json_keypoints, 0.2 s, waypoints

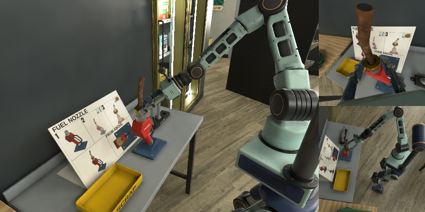R 519 264 280, 45 67 -59, 83 -56 0, 54. Camera -152 719 720, 68 -56 -47, -64 -77 0
{"arm": {"points": [465.0, 183.7, 351.2, 488.7, 284.4, 279.9, 550.3, 242.7, 280.2]}}

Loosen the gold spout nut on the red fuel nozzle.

{"arm": {"points": [475.6, 179.4, 351.5, 490.4, 280.5, 281.8, 544.7, 255.1, 282.3]}}
